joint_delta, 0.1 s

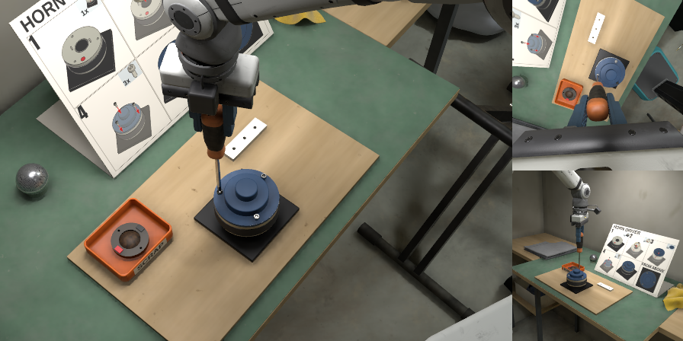R joints -32 29 98 0 53 -110, 522 289 250, 0 0 -100, -62 -79 0, 29. Torso joints 587. Camera 0 494 1014, 48 -24 -84, -45 -89 1

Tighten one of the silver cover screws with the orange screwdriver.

R501501503500495466471
